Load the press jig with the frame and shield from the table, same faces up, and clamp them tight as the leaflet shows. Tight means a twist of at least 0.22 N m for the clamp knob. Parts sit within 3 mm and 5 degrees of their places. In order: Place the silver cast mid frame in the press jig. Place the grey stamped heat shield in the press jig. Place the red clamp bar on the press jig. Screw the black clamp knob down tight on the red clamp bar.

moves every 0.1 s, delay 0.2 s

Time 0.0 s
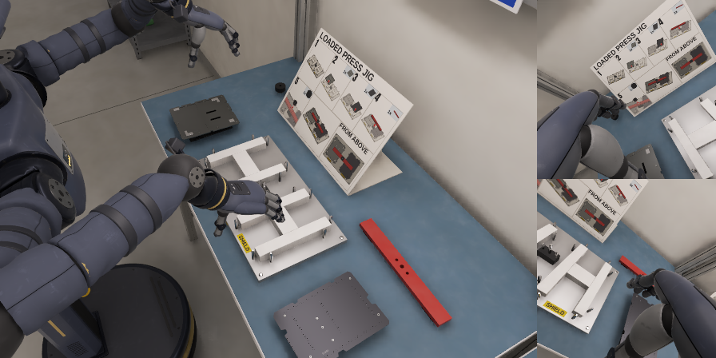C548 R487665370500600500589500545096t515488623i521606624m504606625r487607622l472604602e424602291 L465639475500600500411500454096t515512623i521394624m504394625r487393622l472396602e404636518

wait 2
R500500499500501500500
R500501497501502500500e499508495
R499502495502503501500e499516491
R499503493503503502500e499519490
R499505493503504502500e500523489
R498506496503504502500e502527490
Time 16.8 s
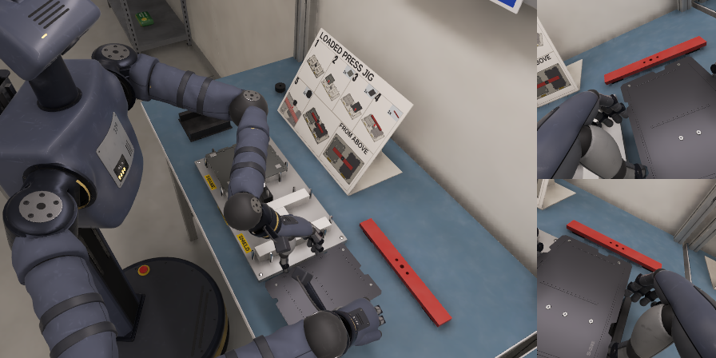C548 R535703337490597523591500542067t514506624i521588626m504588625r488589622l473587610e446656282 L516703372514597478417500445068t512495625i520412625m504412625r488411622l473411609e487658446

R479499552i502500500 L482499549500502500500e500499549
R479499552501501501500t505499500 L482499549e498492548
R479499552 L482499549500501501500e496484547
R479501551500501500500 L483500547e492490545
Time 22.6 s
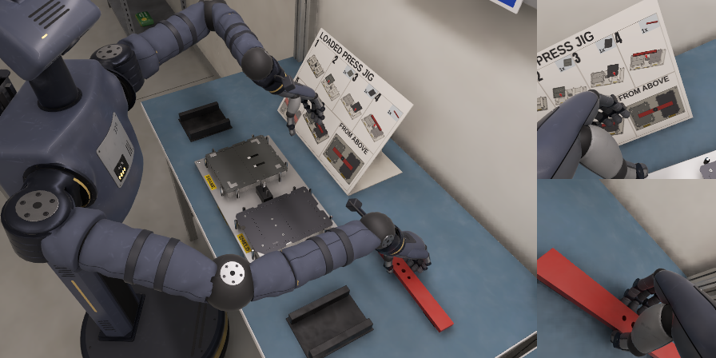C548 R576719375505599489590500544033t513520625i521568626m504568626r488567622l472569609e482660333 L523679456513597477415500448068t515495625i521413625m504412625r488411622l473411609e460637527

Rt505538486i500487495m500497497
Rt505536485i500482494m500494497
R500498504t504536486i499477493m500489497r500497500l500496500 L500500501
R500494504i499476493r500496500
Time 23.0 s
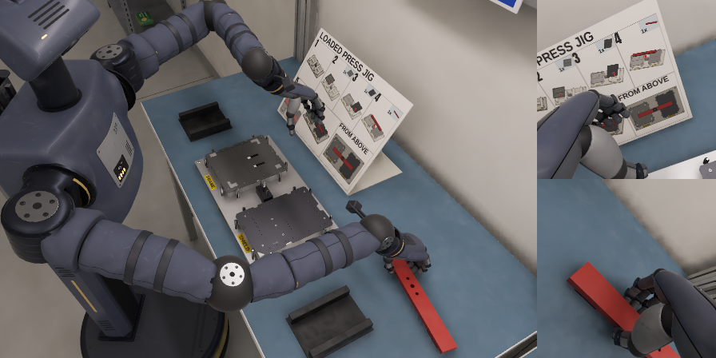C548 R576720374505599489590500543031t515525624i521571625m504570624r488568622l472571609e482660333 L523679456513597477415500448068t515495625i521413625m504412625r488411622l473411609e460637527

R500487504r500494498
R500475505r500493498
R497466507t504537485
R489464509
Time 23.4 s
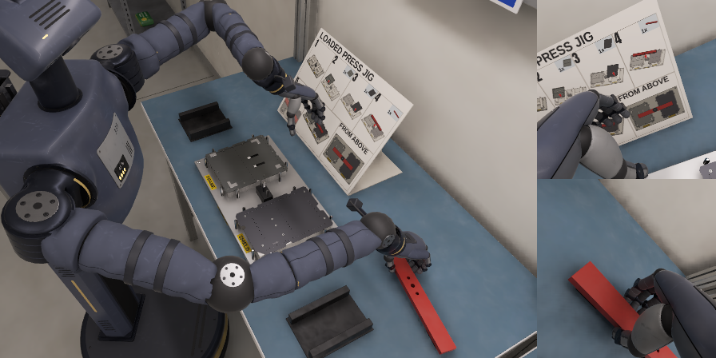C548 R576717374505599489590501543030t515524624i520570625m503568625r487566622l472567609e482660332 L523679456513597477415500448068t515495625i521413625m504412625r488411622l473411609e460637527

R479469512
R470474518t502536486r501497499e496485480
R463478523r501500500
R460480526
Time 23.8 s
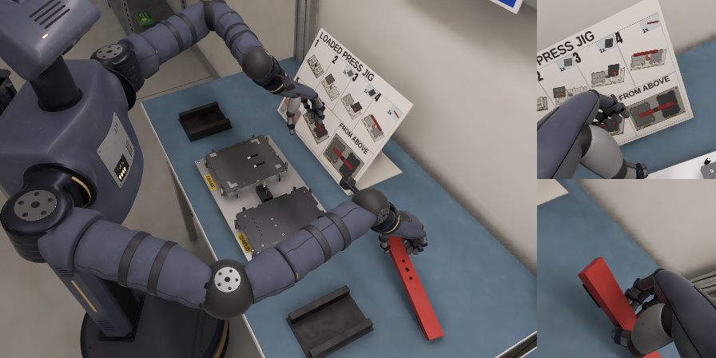C548 R570703380506599489590500544030t515525624i520570625m504569625r487564621l472567609e481654327 L523679456513596477415500448068t515495625i521413625m504412625r488411622l473411609e460637527

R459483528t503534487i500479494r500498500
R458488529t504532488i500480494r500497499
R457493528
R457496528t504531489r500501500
